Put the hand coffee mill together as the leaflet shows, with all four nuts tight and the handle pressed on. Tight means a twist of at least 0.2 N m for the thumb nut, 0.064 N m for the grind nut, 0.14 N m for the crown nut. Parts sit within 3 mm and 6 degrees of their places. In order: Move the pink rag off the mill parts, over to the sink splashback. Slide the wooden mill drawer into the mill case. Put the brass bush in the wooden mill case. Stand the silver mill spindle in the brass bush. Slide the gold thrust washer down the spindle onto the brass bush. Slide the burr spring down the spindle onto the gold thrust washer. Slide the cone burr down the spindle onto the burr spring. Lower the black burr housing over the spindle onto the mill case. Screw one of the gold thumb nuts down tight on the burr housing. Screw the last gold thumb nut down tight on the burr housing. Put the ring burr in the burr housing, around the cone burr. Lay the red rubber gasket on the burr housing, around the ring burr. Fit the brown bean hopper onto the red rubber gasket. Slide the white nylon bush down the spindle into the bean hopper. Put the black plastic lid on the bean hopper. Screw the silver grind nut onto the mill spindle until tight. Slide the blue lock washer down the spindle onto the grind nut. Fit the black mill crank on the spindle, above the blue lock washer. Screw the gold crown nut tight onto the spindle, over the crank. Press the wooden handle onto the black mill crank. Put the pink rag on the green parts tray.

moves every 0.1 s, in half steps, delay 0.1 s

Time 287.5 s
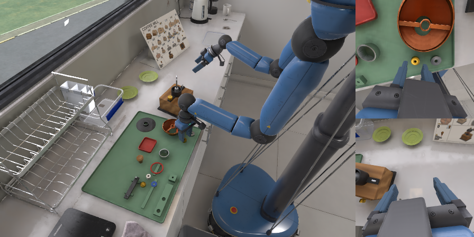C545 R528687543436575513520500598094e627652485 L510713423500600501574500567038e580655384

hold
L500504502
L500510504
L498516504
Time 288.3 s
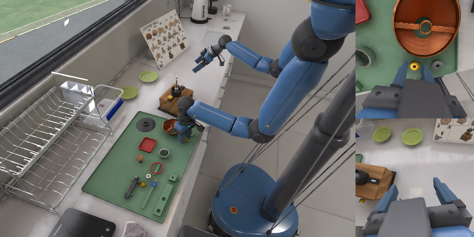C545 R528687543436575513520500598094e627652485 L509718424500600500574500567038e579655385

L502512502
L502508500
L500506500500500500495
hold
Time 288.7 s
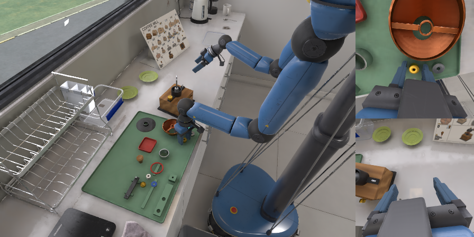C545 R528687543436575513520500598094e627652485 L509721425500600500574500567041e578655385

hold
L500500500500500500505
hold
hold
hold
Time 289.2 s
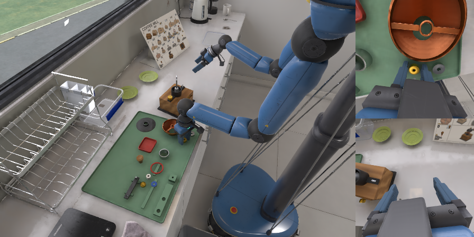C545 R528687543436575513520500598094e627652485 L509721425500600500574500567036e578655385

hold
hold
L502500498
L502500496
hold
hold
L500500500500500500464
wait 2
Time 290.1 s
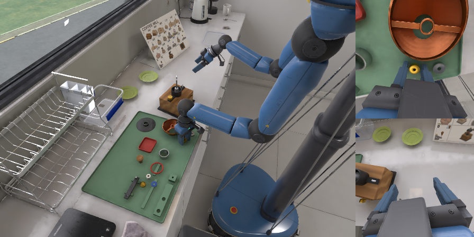C545 R528687543436575513520500598094e627652485 L509721424500600500574500567036e579655385

L500498500
hold
hold
hold
hold
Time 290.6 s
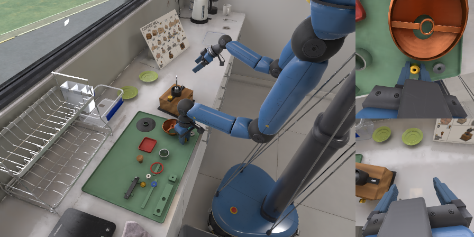C545 R528687543436575513520500598094e627652485 L509721424500600500574500567025e579655385

L500494500
L502486500
L502476498
L504470498
L504468500
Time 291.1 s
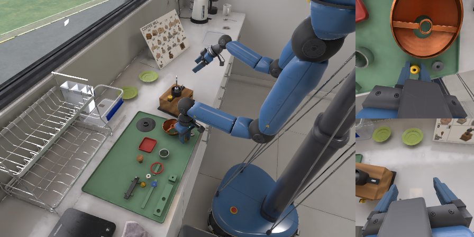C545 R528687543436575513520500598094e627652485 L509718424500600500574500567025e579655385

L504468502500498500500
L505464513500494500500
L505458527500490500500
L500452550500482500500
